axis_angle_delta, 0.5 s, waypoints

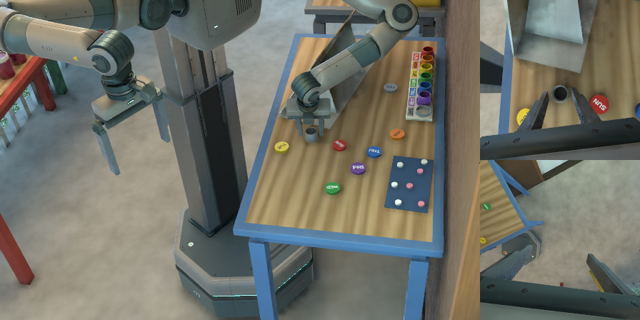R 410 -533 458, 0 0 -100, 0 -100 0, 128. L 303 114 37, -23 27 -93, 76 65 0, 54. Base. Camera 1394 -998 1356, -59 44 -67, 67 73 -11

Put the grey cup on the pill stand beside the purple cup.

right position: 0.0 0.0 0.0; rotation: -0.86 -0.46 0.23 0.1
left position: 0.0 0.0 -0.8; rotation: -0.56 -0.70 0.45 0.1
base: 0.0 0.0 0.0
